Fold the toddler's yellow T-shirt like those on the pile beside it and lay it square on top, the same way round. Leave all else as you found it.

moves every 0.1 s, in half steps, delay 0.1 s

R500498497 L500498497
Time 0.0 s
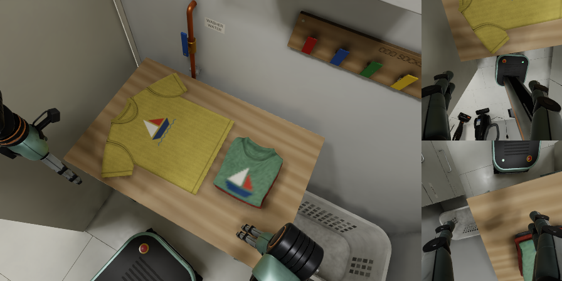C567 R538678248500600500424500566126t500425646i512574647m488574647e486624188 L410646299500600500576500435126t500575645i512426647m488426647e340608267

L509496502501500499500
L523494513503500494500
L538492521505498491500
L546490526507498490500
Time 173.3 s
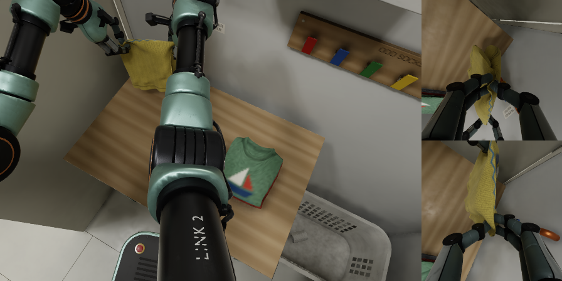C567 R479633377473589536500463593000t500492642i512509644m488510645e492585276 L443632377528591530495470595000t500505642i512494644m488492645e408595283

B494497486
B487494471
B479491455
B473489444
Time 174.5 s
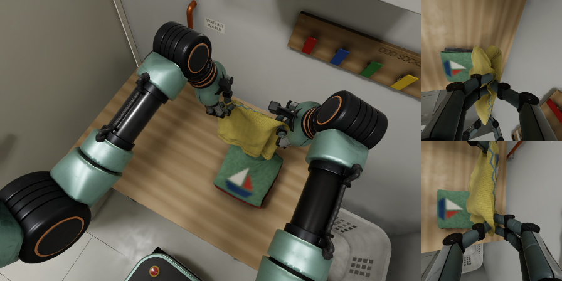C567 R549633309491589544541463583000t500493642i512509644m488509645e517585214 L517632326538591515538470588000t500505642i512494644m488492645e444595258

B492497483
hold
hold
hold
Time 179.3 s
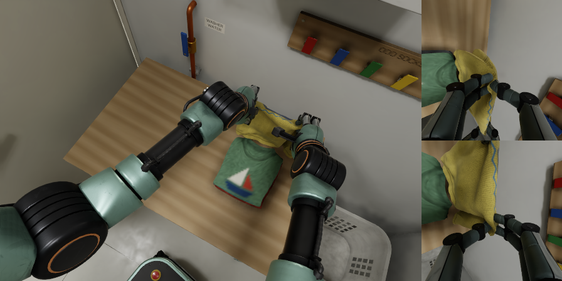C567 R562649321522568570532427560000t500493642i512509644m488509645e518582211 L531647339540577549532438571000t500505642i512494644m488492645e450593255

hold
hold
hold
hold
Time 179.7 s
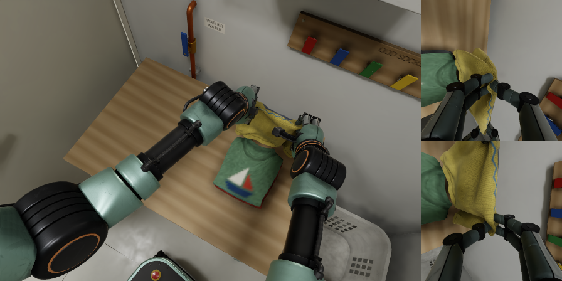C567 R562648321522568570532427560000t500493642i512509644m488509645e518582211 L531647339540577549532438571000t500505642i512494644m488492645e450593255

hold
R497494494
hold
hold
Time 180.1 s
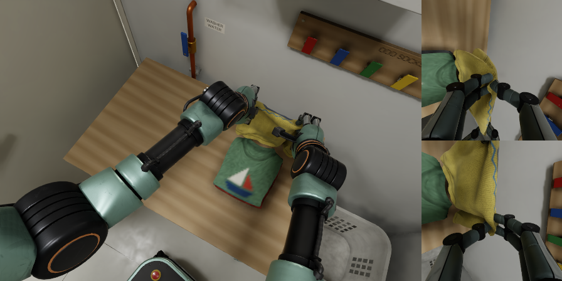C567 R562648321522568570532427560000t500493642i512509644m488509645e518583211 L531647339540577549532438571000t500505642i512494644m488492645e450593255

R498496496
hold
hold
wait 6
R495500490500496506500 L495500493499502499500
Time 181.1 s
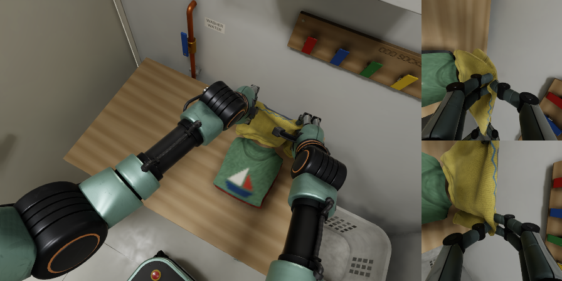C567 R562648321522568570532427560000t500493642i512509644m488509645e518582211 L531647339540577549532438571000t500505642i512494644m488492645e450593255

R494502483499492510500 L492502488494504497500
R493502480500490511500 L492504485491504498500
R494500483500490511500 L491504483491502498500
R492502485500490511500 L489504485493504499500
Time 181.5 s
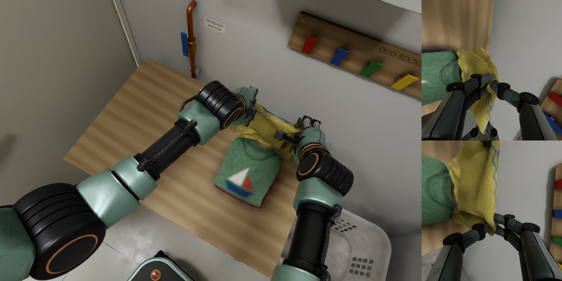C567 R561649319513569571534430563000t500493642i512509644m488509645e519584209 L530648336543579545532441574000t500505642i512494644m488492645e448594255

R492502485500488511500 L491506486493504499500
R492504482499488513500 L491504486494504497500
R492504482499490513500 L491504483493504496500
R491504478496494510500 L488506481491504498500
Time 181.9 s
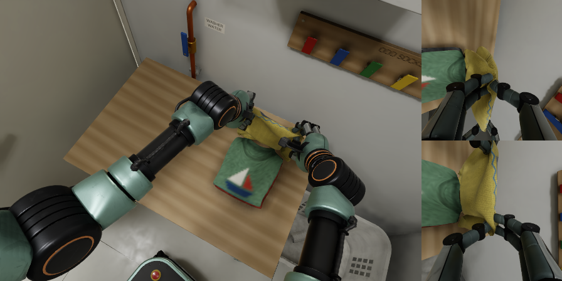C567 R560651316501570571535433566000t500493642i512509644m488509645e522585207 L528650333545580539534444576000t500505642i512494644m488492645e446596254

R486504474495496509500 L488508478490502499500
R485506472495496509500 L485508475489502500500
R485508472493496507500 L483508474489502500500
R485508472493496507500 L485508475489502500500
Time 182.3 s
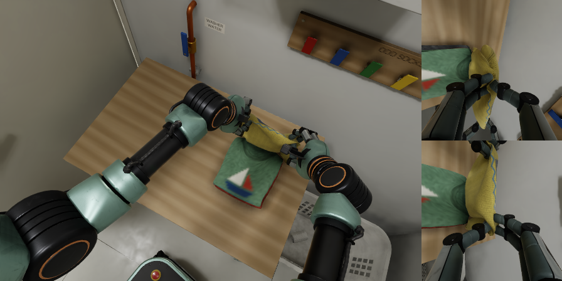C567 R557652312496572569536437569000t500493642i512509644m488509645e521588204 L526652329546583533535449579000t500505642i512494644m488492645e443598252

R485508472493498507500 L486510474490502499500
R486510471493498507500 L485512472490504499500
R485516470492498506500 L483518471492504500500
R485516470490500505500 L483518471492502500500
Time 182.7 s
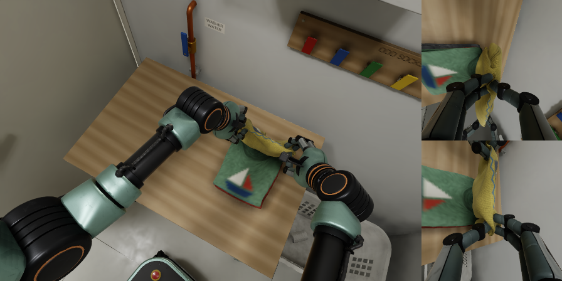C567 R554655306490575565538443572000t500493642i512509644m488509645e520591201 L523655324546585526536455582000t500505642i512494644m488492645e441600250

R483518471490500505500 L483518471490502499500
R483516471493500505500 L483516471490502499500
R485516472493500505500 L483516474493502499500
R489508479494500503500 L489510482496502499500
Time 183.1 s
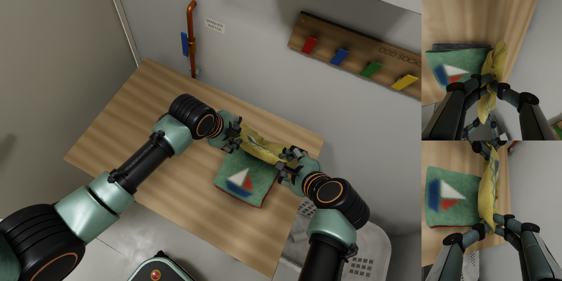C567 R551660301488579560540448576000t500493642i512509644m488509645e517594199 L520659318547586520537460584000t500505642i512494644m488492645e438602248

hold
hold
hold
hold
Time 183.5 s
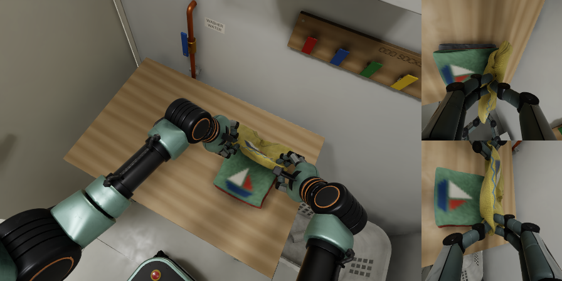C567 R550660299487580559541450577000t500493642i512509644m488509645e517594198 L519660317547586519538461584000t500505642i512494644m488492645e437602248

R499498499
hold
R499498499
hold
L500498497
hold
